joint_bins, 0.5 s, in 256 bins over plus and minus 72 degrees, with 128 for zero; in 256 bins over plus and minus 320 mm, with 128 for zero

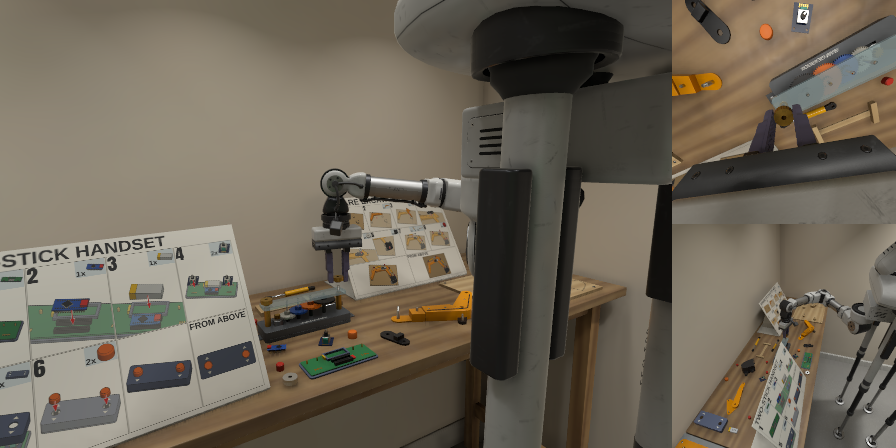R joints 53 92 -81 115 -84 97 -102, 677 37 105, 0 0 -100, 26 97 0, 25. Torso joints 618. Base. Camera -88 438 379, 87 -46 -17, -47 -88 -3

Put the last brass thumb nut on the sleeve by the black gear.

128 127 126 128 126 127 128 0 128 128 128 128
